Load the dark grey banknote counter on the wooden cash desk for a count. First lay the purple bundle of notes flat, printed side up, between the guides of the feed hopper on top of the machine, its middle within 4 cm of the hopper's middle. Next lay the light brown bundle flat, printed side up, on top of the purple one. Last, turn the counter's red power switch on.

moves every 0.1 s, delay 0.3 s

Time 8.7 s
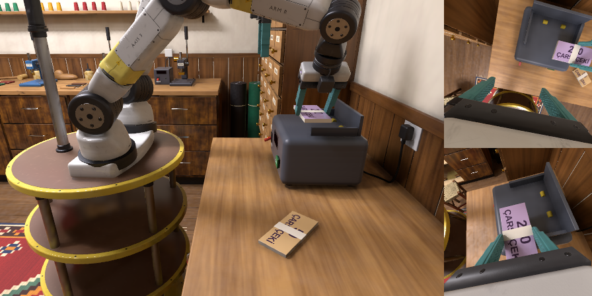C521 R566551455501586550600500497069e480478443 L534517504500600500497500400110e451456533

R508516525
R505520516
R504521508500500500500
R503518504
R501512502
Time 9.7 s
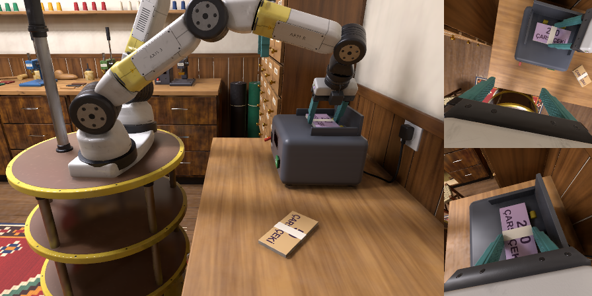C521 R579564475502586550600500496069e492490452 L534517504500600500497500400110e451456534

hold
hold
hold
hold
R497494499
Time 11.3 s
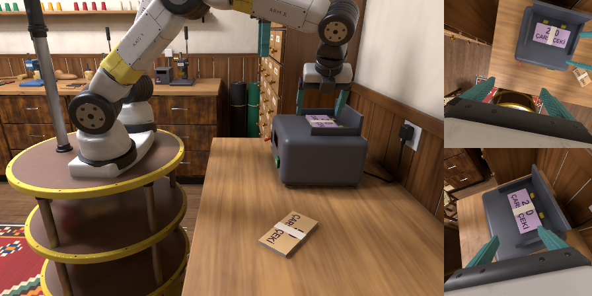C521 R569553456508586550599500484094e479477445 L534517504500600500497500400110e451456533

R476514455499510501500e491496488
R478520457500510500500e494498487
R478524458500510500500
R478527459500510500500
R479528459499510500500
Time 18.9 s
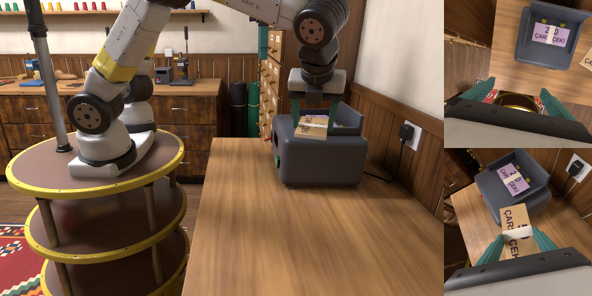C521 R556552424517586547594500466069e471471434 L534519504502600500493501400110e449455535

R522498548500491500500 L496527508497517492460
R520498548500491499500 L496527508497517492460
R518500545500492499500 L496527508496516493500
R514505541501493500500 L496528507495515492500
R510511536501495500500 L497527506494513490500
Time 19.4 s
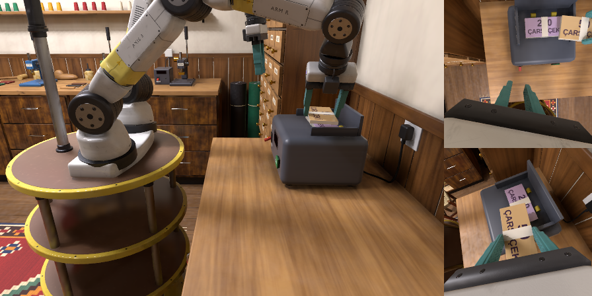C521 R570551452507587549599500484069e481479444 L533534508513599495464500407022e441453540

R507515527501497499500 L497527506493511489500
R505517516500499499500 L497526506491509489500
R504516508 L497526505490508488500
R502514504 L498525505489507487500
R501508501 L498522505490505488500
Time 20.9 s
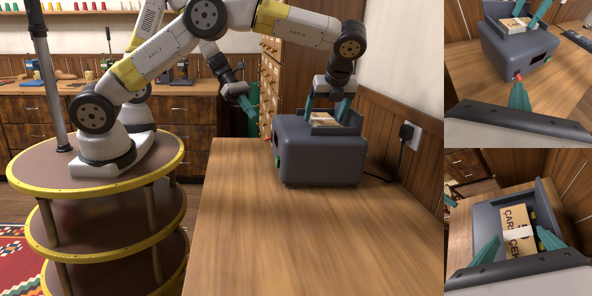C521 R579562475502586550600500496090e491490452 L530574517551563441425499433000e445459563

L498503500
L498501500499500499500
hold
hold
hold
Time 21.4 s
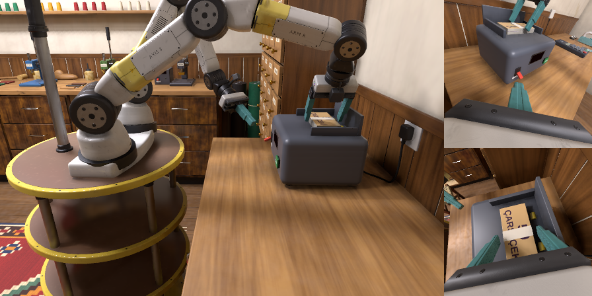C521 R579563475502586550600500496090e491490452 L530580518555550433423500436000e454466572

hold
L499499499
R498499499
L498499499
L498499499
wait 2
R498495498 L502506495
R496490497 L505513491
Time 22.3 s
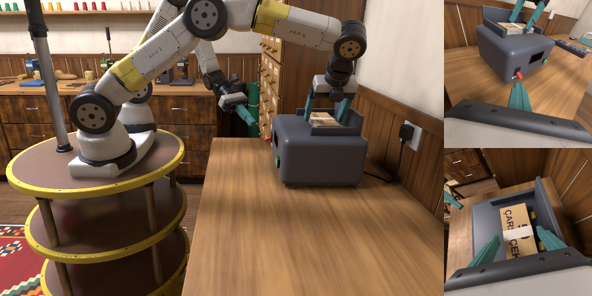C521 R579562475502586550600500496090e491490452 L530580518555550433423500436000e454466572

R495487495e499499501 L506515490
R494486494 L505515491e524511493
R495485494 L505515491500500500500e530506472
R494485493 L506515491e534505457
R491480486 L509517488e537508448
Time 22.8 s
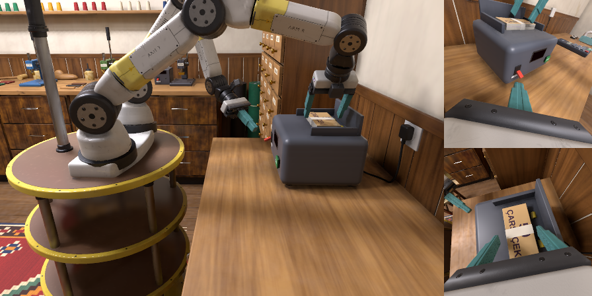C521 R578559474502587550600500496090e490488452 L532584515555550433423500436000e459470573

R486474477 L512520484e538515447
R483473466 L513516482e529514461
R482476460 L513508483
R482479460 L509499488
R483482465 L504492492
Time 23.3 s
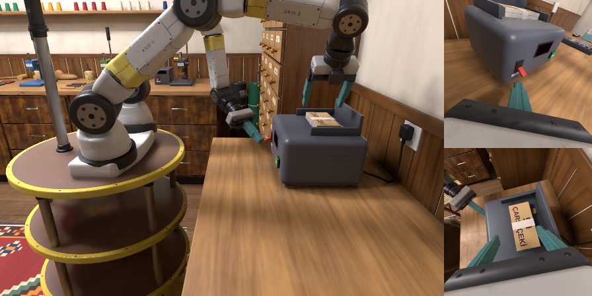C521 R574548465502586550600500496090e486484449 L537595508555550433422500437000e477475552

R487486474 L501488497
R492491483 L500485499
R496496491 L502484498
L501488498
hold
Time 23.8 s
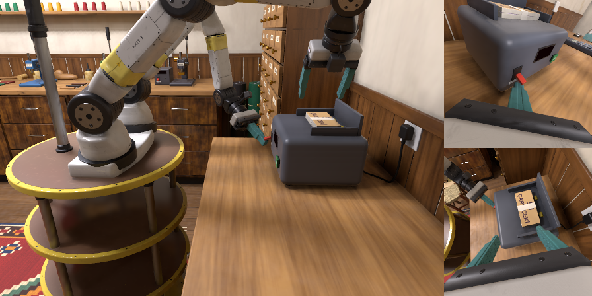C521 R566538447502586550600500496090e481479440 L540593504555550433423500437000e479475546

L499496499
hold
R498499500
L499496500
L497496502
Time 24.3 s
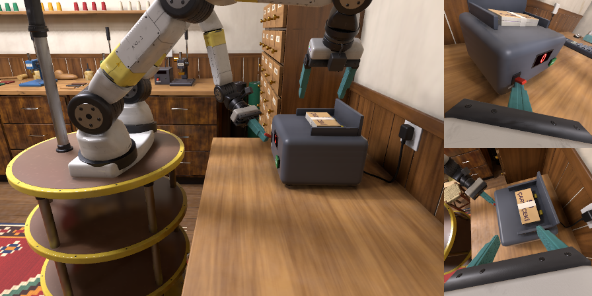C521 R566538445502586550600500496090e480479439 L541590503555551434423500436000e476472546

L494496506499500499540
L487494515500500499540
L481493525500500499540
L477491528499500500540
L476488528499500500540
L480488522500500500540
L486491515500500500540
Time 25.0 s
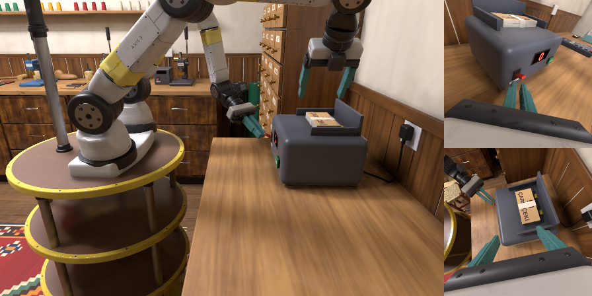C521 R565538445502586550600500496090e480479439 L536588509555550434423501436021e472470549

L493495507500501500530
hold
hold
L499499500
hold
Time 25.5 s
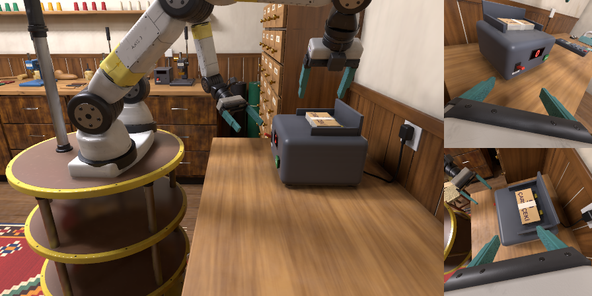C521 R566538445502586550600500496090e480479439 L528583519555550433423500436110e464465554

hold
L499500500
hold
hold
hold
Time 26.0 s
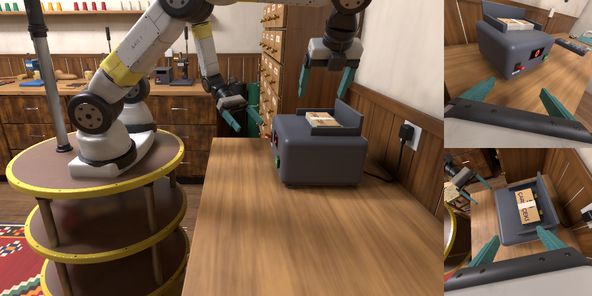C521 R566538445502586550600500496090e480479439 L528583519555550433423500437110e464465554

hold
hold
hold
hold
hold
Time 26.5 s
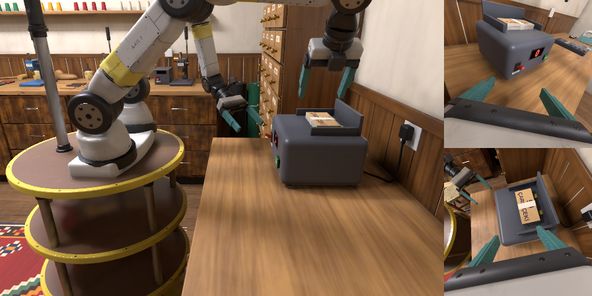C521 R566538445502586550600500496090e480479439 L528583519555550433423500437110e464465554

done
